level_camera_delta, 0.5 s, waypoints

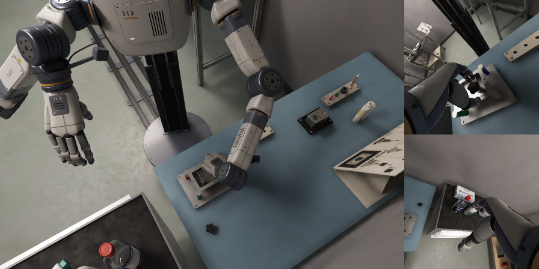R -288 605 322, 0 100 0, 15 0 -99, 96, tips 15 -12 123, 21 106 124, 4 106 125, -13 107 122, -28 104 102. L 20 1049 409, 0 100 0, 52 0 -86, 50, tips 15 -14 124, 24 -79 125, 6 -79 125, -10 -41 64, -22 -39 59. Base. Camera 1156, -3 88 47, 100 4 0

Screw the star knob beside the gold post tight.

R500500500 L501500501500445500501t500500500i500500500m500500500r500501501l500500501 B500500500
